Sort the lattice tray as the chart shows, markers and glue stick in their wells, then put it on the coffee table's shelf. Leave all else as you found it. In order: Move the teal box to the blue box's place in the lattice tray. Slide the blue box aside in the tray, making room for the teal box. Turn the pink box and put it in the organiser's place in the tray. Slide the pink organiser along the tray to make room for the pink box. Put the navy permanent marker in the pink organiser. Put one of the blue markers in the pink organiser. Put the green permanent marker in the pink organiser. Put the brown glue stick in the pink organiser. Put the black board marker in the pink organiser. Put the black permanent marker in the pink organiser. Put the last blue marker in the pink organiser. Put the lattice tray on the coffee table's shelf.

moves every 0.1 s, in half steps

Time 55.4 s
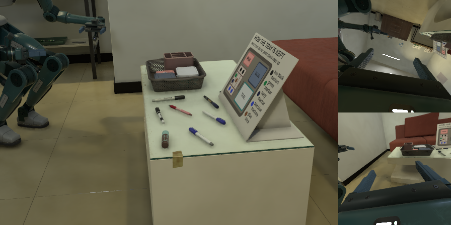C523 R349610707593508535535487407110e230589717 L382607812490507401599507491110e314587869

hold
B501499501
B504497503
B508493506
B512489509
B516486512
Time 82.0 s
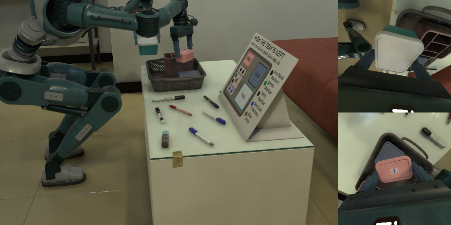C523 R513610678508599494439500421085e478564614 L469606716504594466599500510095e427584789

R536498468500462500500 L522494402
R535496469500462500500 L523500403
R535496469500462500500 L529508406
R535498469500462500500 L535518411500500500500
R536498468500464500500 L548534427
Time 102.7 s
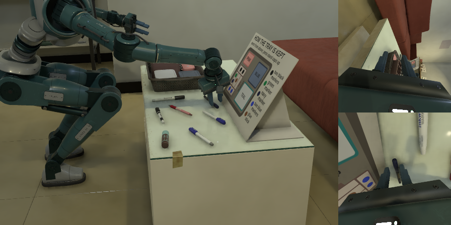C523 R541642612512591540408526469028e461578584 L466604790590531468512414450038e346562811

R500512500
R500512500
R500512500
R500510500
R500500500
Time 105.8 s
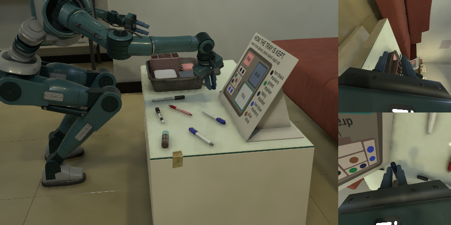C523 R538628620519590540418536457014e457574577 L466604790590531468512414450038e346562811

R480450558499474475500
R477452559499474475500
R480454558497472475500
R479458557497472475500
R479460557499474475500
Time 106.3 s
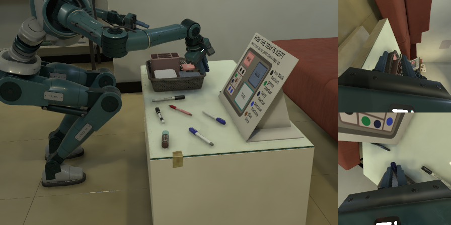C523 R532614638531584544445553436014e453571573 L466604790590531468512414450038e346562811

R479464554499474475500
R480466553498474473500
R479468551498474473500
R477470553498474473500
R476472552498474476500
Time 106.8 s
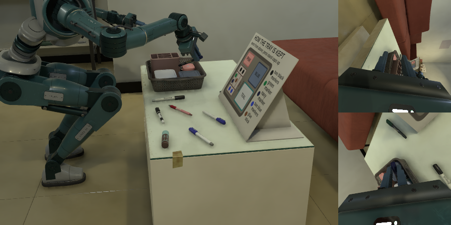C523 R526606652539577550476561425014e452571572 L466604790590531468512414450038e346562811

R477474550498474476500
R477476550498474473500
R477478550498474473500
R476478549499474475500
R476480549499474475500
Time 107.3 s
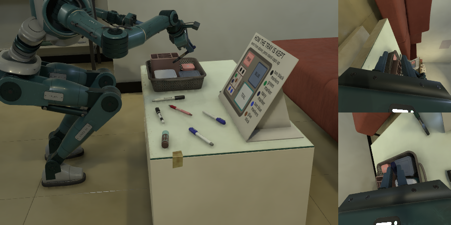C523 R520599665543568559510561421014e453571573 L466604790590531468512414450038e346562811

R476482549498474473500
R474482547497474475500e509498508
R476482546497474475500
R474482547498474473500
R473484549499474475500
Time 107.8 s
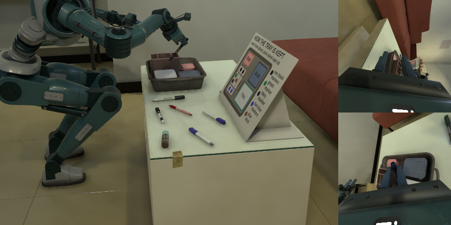C523 R514595677544560566540553425014e456572575 L466604790590531468512414450038e346562811

R473484549498474476500
R473484552497474475500
R473482552498474473500
R470484552498474473500
R467484555498474473500
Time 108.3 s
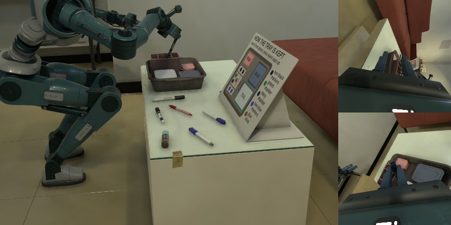C523 R506590693540551576571535439014e459575581 L466604790590531468512414450038e346562811

R467482557497474475500
R466482559497474475500e525498532
R465484560498474473500
R462484563499474475500
R458484568498474476500
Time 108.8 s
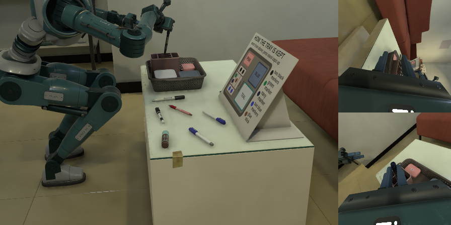C523 R496586710532545583590514458014e466576590 L466604790590531468512414450038e346562811

R455484573497474475500
R454484578498474473500e531494563
R454486575499474475500e528494563
R458494568498476479500
R471516545498484484500
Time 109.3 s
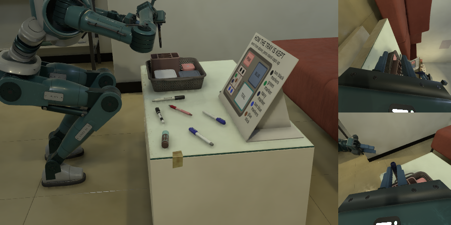C523 R485583729522541589598492480014e473576606 L466604790590531468512414450038e346562811

R488532522
R494528506
R499510501500500500500
hold
hold
hold
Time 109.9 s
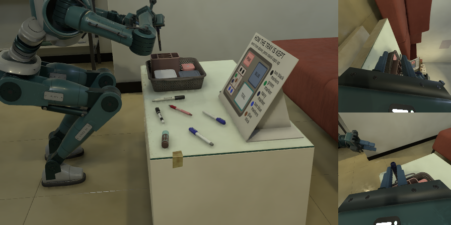C523 R484588731521541589598490481014e473579608 L466604790590531468512414450038e346562811

R503516500
R503532500
R504544498
R503548497
R503560497e487524493
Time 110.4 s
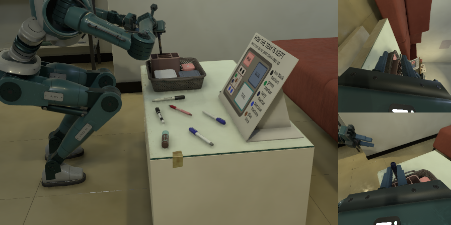C523 R485595730521541589598490481014e471584608 L466604790590531468512414450038e346562811

R503568497
R503568497
R501562496
R501546499
R501532499
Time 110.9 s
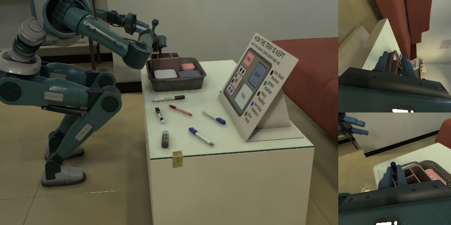C523 R485613730521541589598490481014e466591606 L466604790590531468512414450038e346562811

R500518500
R500506500500500500514
hold
hold
hold
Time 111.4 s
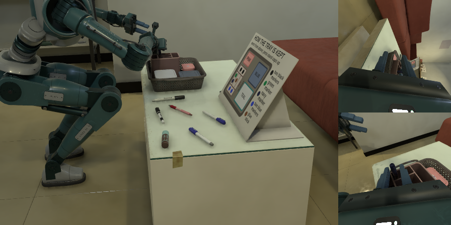C523 R485615730521541589598490481028e466592607 L466604790590531468512414450038e346562811

R498496496
R497482477
R495468456499502501500e498474456
R506472436500512508500e487478441
R519484425502520516500
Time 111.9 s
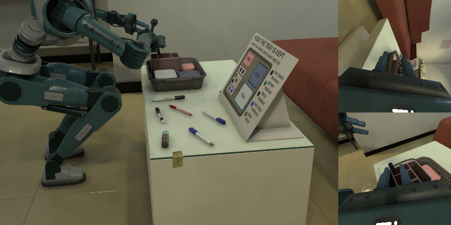C523 R485610721524542588597493477028e464589598 L466604790590531468512414450038e346562811

R528500422502526518500
R534506424502528521500
R535512426503530523500
R536512424502530521500e465492450
R535514423502530521500e468484453
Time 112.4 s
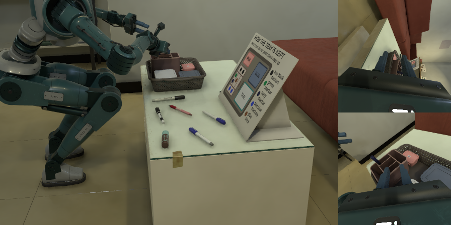C523 R492611702536545582589510455028e455588583 L466604790590531468512414450038e346562811

R535512423502530521500
R534512424502530521500
R535512426502530521500
R536514424502530524500
R535514423502530524500
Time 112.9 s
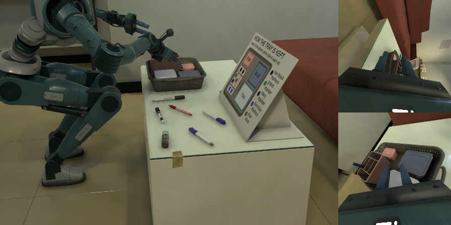C523 R503615679548553570567529432028e446583572 L466604790590531468512414450038e346562811

R533514421502530521500e478470468
R533514421502530521500e480468472
R534512424502530521500e481472476
R534514424501530523500e482474478
R532514423501530523500
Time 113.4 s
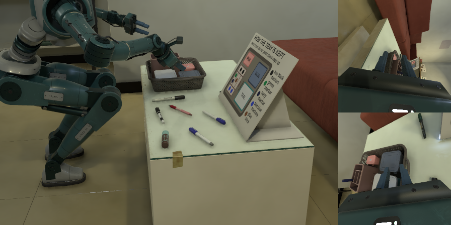C523 R511618660554561558541541419028e441576565 L466604790590531468512414450038e346562811

R532512423502530521500
R532514423502530521500
R531514421501530523500
R531514421501530523500
R532512423502530521500
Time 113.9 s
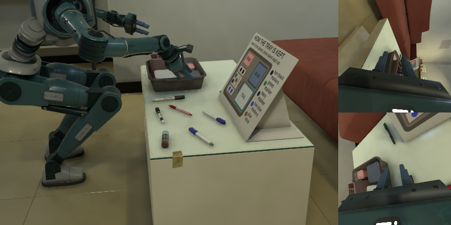C523 R519621638555571544507548412028e437570561 L466604790590531468512414450038e346562811

R531514424502530521500
R529514423502530521500
R531514421501530523500
R531512421501530523500
R529512423502530521500
